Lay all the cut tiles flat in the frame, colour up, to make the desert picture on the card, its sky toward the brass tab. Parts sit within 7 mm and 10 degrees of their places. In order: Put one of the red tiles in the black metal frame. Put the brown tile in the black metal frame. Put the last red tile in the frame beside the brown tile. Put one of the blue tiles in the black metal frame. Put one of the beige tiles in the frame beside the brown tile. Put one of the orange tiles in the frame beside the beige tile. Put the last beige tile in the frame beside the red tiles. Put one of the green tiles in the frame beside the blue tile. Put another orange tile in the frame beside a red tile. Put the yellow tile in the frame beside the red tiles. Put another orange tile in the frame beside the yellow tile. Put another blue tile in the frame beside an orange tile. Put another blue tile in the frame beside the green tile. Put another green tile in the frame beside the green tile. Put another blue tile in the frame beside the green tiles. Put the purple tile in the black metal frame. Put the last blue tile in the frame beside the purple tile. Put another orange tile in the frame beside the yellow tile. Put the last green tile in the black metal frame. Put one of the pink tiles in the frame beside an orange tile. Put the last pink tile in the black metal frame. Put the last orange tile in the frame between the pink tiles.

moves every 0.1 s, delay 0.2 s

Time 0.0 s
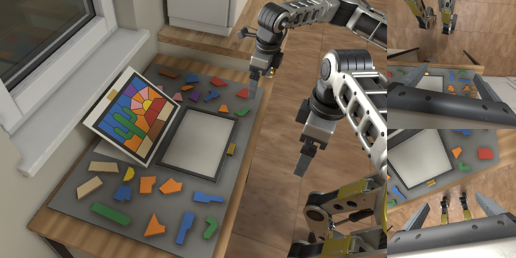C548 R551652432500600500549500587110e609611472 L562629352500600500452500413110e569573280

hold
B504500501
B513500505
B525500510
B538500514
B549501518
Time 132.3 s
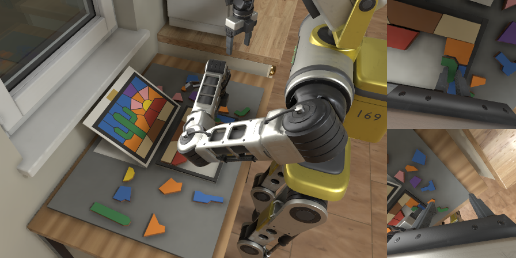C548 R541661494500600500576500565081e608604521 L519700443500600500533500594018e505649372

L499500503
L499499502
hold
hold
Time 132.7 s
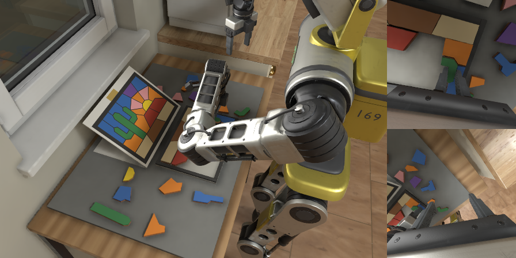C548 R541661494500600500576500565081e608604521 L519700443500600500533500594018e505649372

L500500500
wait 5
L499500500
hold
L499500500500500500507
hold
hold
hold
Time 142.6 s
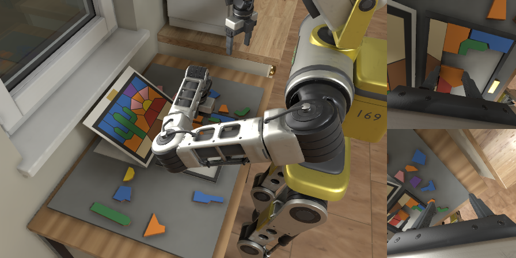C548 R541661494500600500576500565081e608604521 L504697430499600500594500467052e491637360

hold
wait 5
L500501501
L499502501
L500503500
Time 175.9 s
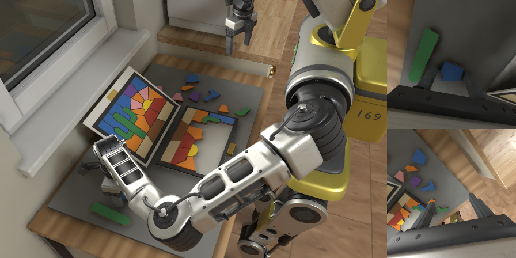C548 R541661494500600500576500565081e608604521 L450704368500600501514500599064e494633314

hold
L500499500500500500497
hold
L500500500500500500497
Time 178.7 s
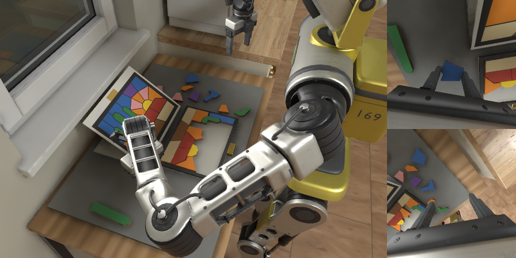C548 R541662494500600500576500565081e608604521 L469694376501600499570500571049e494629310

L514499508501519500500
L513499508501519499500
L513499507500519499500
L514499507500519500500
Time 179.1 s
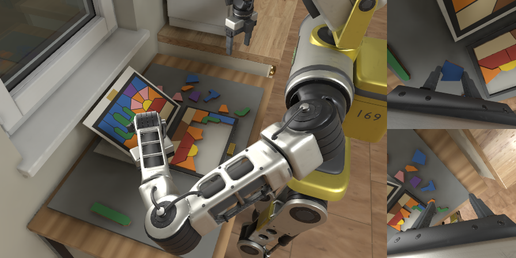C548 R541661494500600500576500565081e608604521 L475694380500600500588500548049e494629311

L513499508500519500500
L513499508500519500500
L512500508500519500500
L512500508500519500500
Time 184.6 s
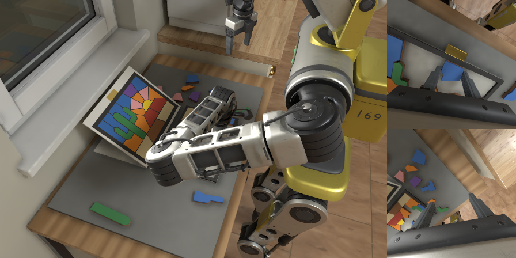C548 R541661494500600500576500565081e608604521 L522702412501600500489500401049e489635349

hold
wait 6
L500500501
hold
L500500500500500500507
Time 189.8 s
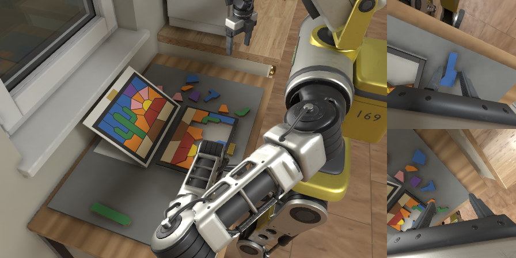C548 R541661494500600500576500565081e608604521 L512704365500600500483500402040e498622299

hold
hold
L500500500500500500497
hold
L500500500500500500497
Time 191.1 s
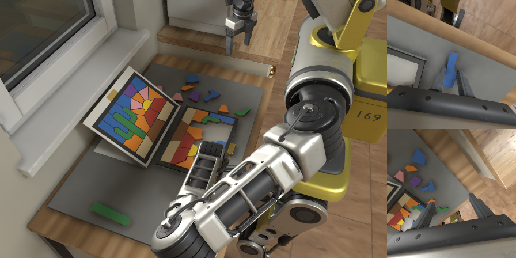C548 R541661494500600500576500565081e608604521 L512704365500600500483500402028e498622300

hold
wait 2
L500493500500500501500
L501487502
L502486508501498500500
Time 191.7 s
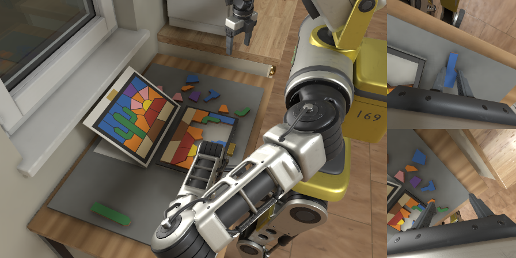C548 R541661494500600500576500565081e608604521 L512704365500600500483500402026e498622300

L503488515500495500500
L504491517500490500500
L503494517500485500500
L504497516500482500500
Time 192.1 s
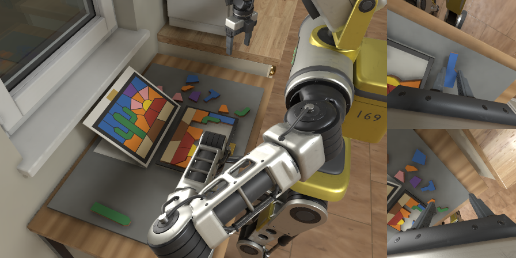C548 R541661494500600500576500565081e608604521 L513698369499600500488500401026e497621301

L503497517500481500500
L503498517500481500500
L503498516500481500500
L503498515501481500500
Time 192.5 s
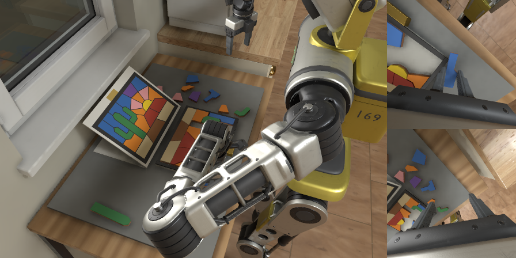C548 R541661494500600500576500565081e608604521 L514697376499600500514500401026e493625308

L502498514501481500500
L502499514500481500500
L503499514500481500500
L503498514500481500500
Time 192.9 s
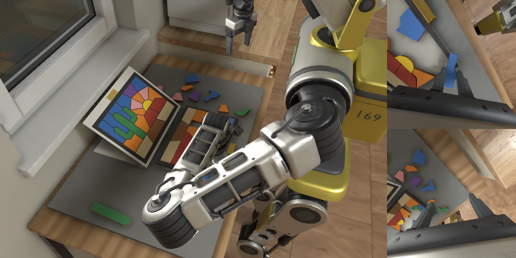C548 R541661494500600500576500565081e608604521 L515696382499600500542500409026e492629315

L503498513500481500500
L503499513501481500500
L503499513501481500500e499506513
L503499514500481500500
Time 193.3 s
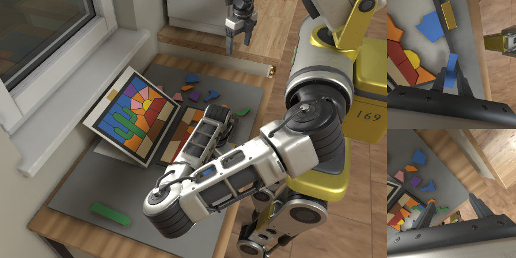C548 R541661494500600500576500565081e608604521 L517695388500600500566500425026e491633321

L502499513500481500500
L502500513500481500500
L503499513500481500500
L503499512500481500500
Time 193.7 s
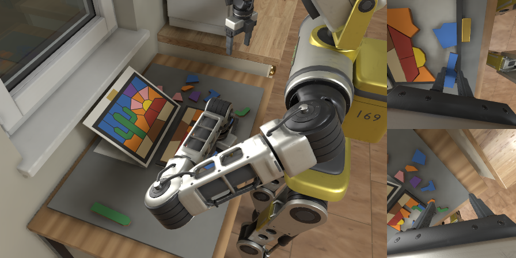C548 R541662494500600500576500565081e608604521 L518695393500600500583500444026e491636326

L502500512500481500500
L501500512500481501500
L501499513501481501500
L502499513501481500500
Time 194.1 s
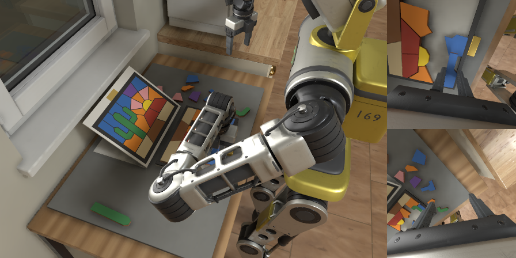C548 R541661494500600500576500565081e608604521 L519695399500600500596500473026e492640332

L503500513500482500500
L502500512500481500500
L502500512500481500500
L502500513500481500500
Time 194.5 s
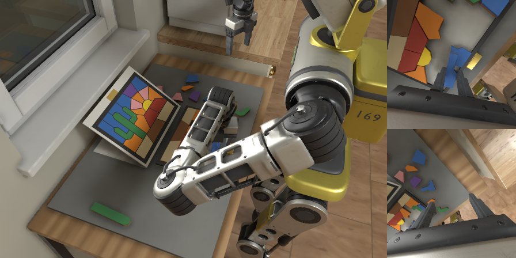C548 R541661494500600500576500565081e608604521 L519695405499600500600501501026e494644337

L503500513500481500500
L503500513501481500500
L503500513501481500500
L503500514500481500500
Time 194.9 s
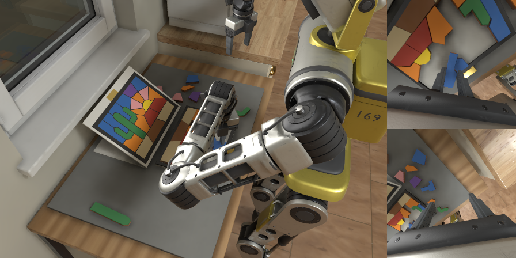C548 R541662494500600500576500565081e608604521 L520695411499600500596501529026e496648343

L503499515500481500500e500497516
L503500514500481500500
L502500514500481500500
L503501514500481500500e504503514
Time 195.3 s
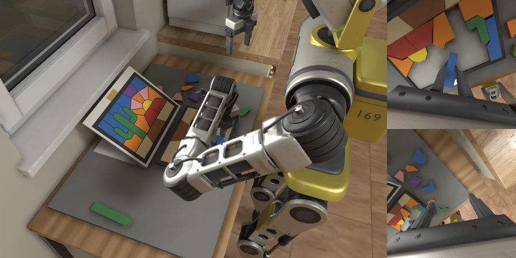C548 R541661494500600500576500565081e608604521 L521695417499600500583501556026e498649348

L503500514500481500500e499496515
L503500515500481500500
L502500516501481500500
L503501517501482500500
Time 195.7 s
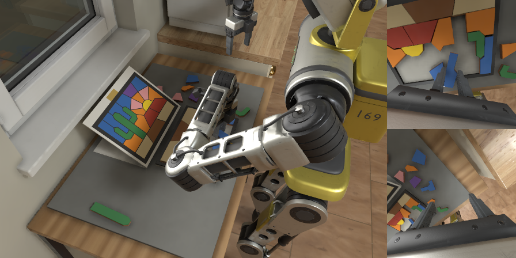C548 R541662494500600500576500565081e608604521 L523695422500600500567500575026e498649355

L503501517500482500500e504498516
L503502514500485500500e500493515
L502502512500489500500
L502503513500494500500
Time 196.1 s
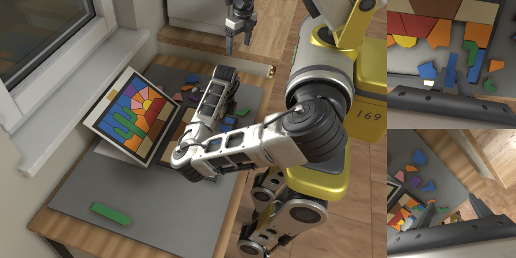C548 R541661494500600500576500565081e608604521 L524696430500600500541500591026e501650361

L503505515
L502506512
L501506507
hold
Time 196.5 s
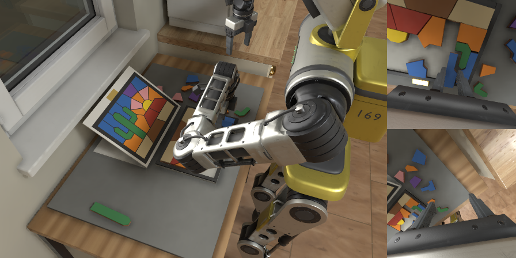C548 R541662494500600500576500565081e608604521 L525697436500600500534500594026e502649367

hold
L500500500500499500500
hold
hold
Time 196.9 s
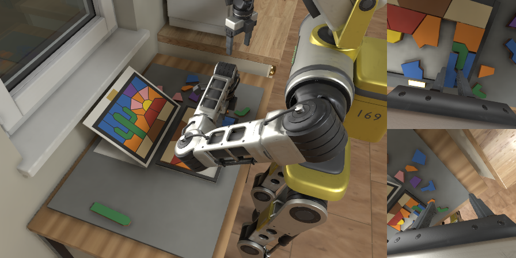C548 R541661494500600500576500565081e608604521 L525699437500600500534500594026e503649368

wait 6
L500501499
L501502499
L501502499
L500502500
L499502500
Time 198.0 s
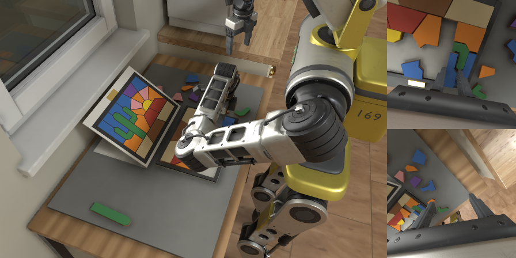C548 R541661494500600500576500565081e608604521 L525699437500600500533500594026e503650368

L500502500
hold
L500501500
L500501500
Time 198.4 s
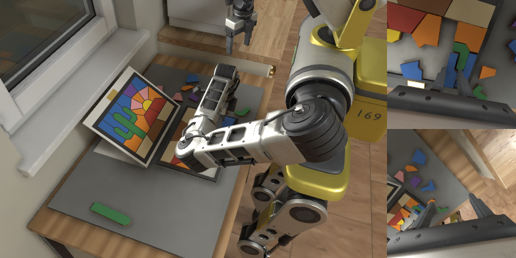C548 R541661494500600500576500565081e608604521 L525700436500600500533500594026e504650368

hold
L501501501
hold
L501500502
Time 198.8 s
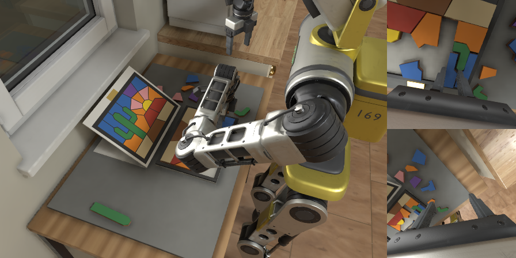C548 R541661494500600500576500565081e608604521 L525700436500600500533500594026e504650368

hold
hold
hold
hold
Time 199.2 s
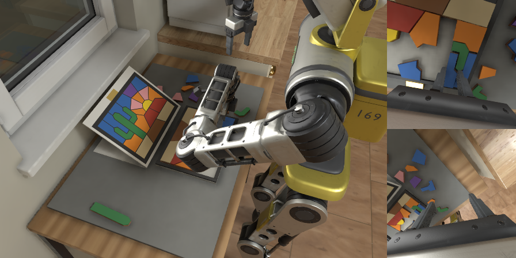C548 R541661494500600500576500565081e608604521 L525701437500600500533500594026e504650368

hold
hold
hold
L499499501
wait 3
L500500500501500500506
hold
L500501500500500500500
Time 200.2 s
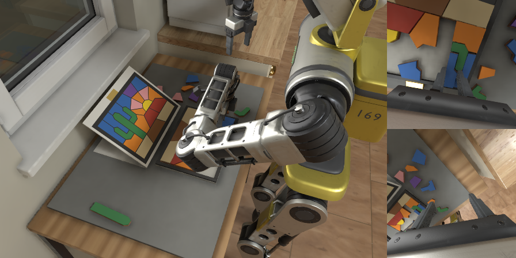C548 R541661494500600500576500565081e608604521 L525700437500600500533500594026e504650369

hold
hold
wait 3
L500493500
L499486498
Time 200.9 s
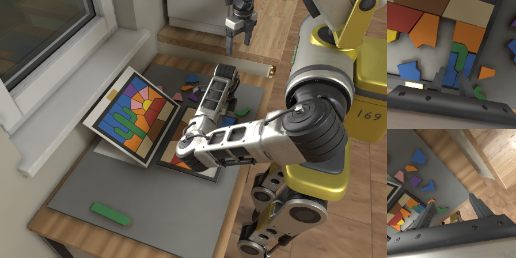C548 R541661494500600500576500565081e608604521 L525701437500600500533500594032e504650368

L493484489
L486486476
L480490467
L476493463500501500504
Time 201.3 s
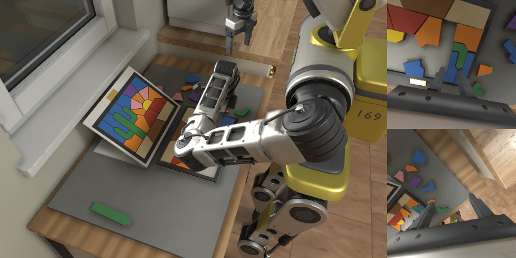C548 R541662494500600500576500565081e608604521 L524696436500600500533500594032e502649367

L473496463
L471498464499501500500
L471499464499501500500
L472499464
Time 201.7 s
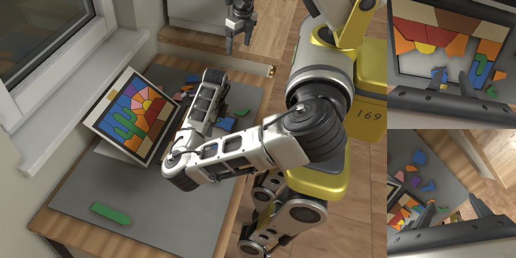C548 R541661494500600500576500565081e608604521 L514693420500600501534499594036e496647351

L471499464500501500500
L470499464500502500500
L470500465
L471500465499501500504
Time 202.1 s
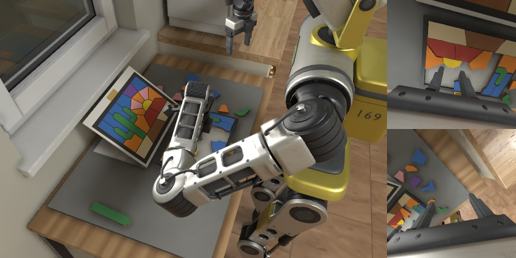C548 R541661494500600500576500565081e608604521 L502692405500600500535500594036e493642333

L470500466499501500500
L469500467500501500500
L467501467500501500500
L465501468500501500500
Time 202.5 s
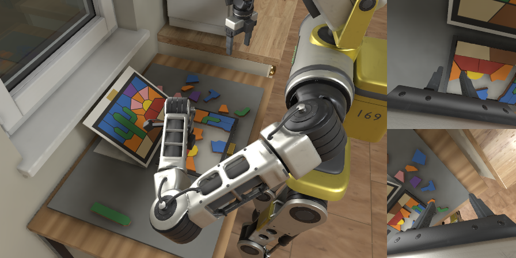C548 R541661494500600500576500565081e608604521 L490692390500600500537500593040e495636317

L464501469500501500500
L464502469500501500500
L464504470500501500500
L463506471
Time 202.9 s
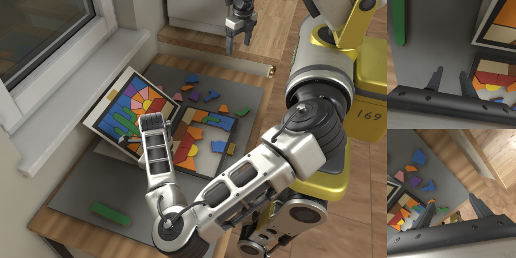C548 R541661494500600500576500565081e608604521 L475692375500600500539500592040e497631307

L463506473500501501500
L462506476500501501500
L463507478
L466508480500501500500
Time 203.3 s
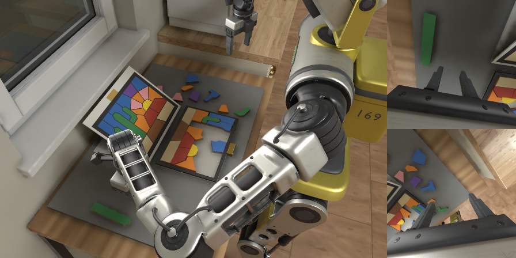C548 R541661494500600500576500565081e608604521 L459694363500600501540500592040e499628303

L475508484
L483508490
L490507495
L496506498
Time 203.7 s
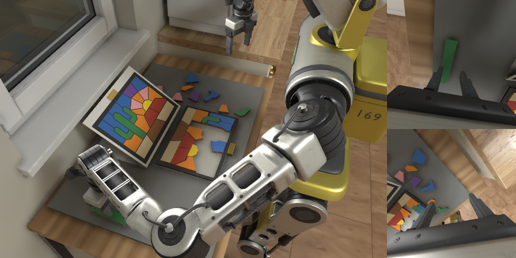C548 R541661494500600500576500565081e608604521 L445698354500600501541499591040e497628305

L499504499
hold
hold
hold
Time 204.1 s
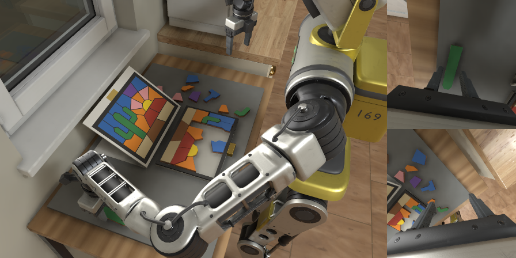C548 R541661494500600500576500565081e608604521 L443700352500600501541499591040e496629307

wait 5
L501502500
L501504499499500500500
L501505499
L500505500
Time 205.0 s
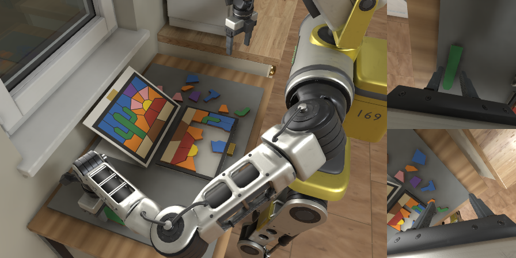C548 R541661494500600500576500565081e608604521 L443701352500600500541500591040e496629307

L500505500
L500505501
hold
L500502500
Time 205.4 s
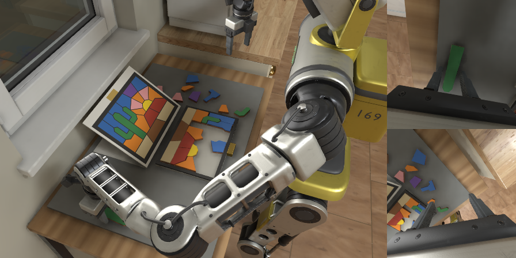C548 R541661494500600500576500565081e608604521 L443703352500600500541500591040e496630307

L500502500
hold
hold
L500500500500500500496
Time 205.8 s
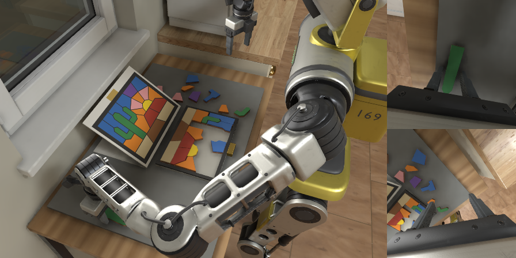C548 R541661494500600500576500565081e608604521 L443704352500600500541500591040e496631308

hold
L500500500500500500496
hold
L500500500500500500496
